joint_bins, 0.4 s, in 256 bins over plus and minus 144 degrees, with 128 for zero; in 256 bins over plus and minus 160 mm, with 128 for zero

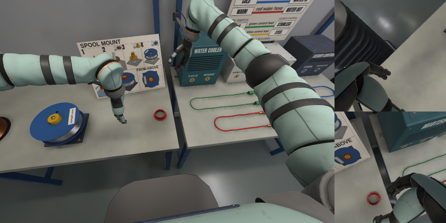R joints 81 34 -45 55 129 -127 146, 588 -109 264, -32 72 -62, 25 -57 -79, 50, tips 13 8 105, 20 71 105, 5 71 106. L joints 93 51 -91 104 -106 88 47, 452 131 163, 50 3 -87, 86 5 50, 81, tips 13 11 103, 20 -89 104, 5 -90 105. Torso joints 273. Base. Camera 119 -11 609, 56 -9 -83, -14 -99 1

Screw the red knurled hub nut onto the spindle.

128 128 128 128 128 128 128 156 128 128 128 128 128 128 128 128 128 123 118 134 112 134 128 146 255 128 128 128 128 128 128 128 128 128 128 128 128 128
